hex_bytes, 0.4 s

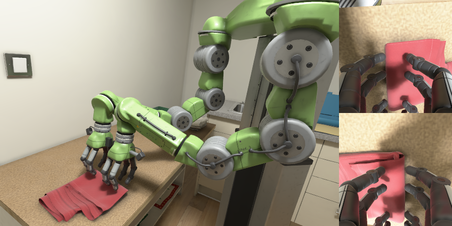R -237 417 598, -9 99 -12, 55 15 82, 34, tips 18 -25 147, 18 25 147, -18 25 147, -18 -25 147. L -139 419 533, -8 99 -12, -55 -15 -82, 34, tips 18 25 147, 18 -25 147, -18 -25 147, -18 25 147. Base. Camera 466, 3 28 96, 100 -10 0

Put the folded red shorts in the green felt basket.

801827878800800800BC78008008008008008008008008008008008008067DF876800800800BB1800800800800800800800800800800800800800800800
